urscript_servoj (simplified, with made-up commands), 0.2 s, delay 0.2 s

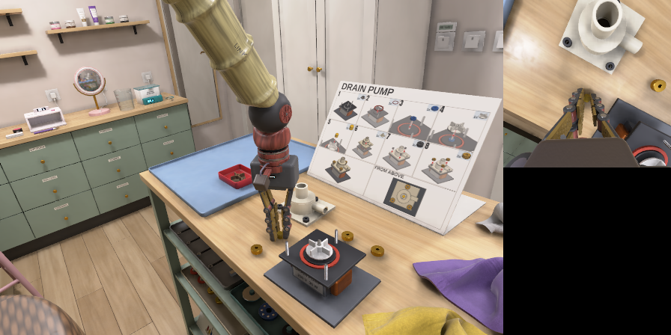R joints -7 26 31 89 0 33 -25, 608 77 22, 1 0 -100, 52 -85 0, 12. Torso joints 255. Camera 209 -385 466, 54 73 -42, 77 -63 -11
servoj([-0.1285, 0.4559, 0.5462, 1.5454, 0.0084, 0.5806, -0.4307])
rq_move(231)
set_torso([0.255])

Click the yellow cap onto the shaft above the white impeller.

servoj([-0.1284, 0.4380, 0.5390, 1.5533, 0.0082, 0.5976, -0.4305])
rq_move(254)
